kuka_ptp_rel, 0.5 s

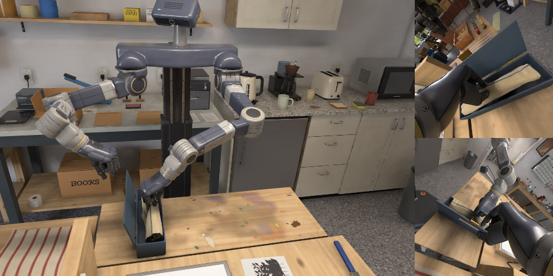R joints 60 80 -76 70 118 -92 -79, 488 -291 237, 0 9 -100, 0 100 9, 5, tips 15 32 125, 16 61 125, 6 44 74, -10 40 66, -22 39 60. L joints 0 74 -92 60 97 -48 -34, 486 -157 102, 0 0 -100, -6 100 0, 0, tips 15 -39 123, 17 -54 124, 6 -45 62, -10 -43 56, -22 -42 51. Torso joints 670. Base. Camera 1336 -169 777, -87 21 -44, 21 98 5

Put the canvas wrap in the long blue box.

R: GRIP(5.3)
L: PTP_REL {A1 -1.30, A2 -3.84, A3 0.04, A4 -3.20, A5 -1.36, A6 2.48, A7 -2.57}
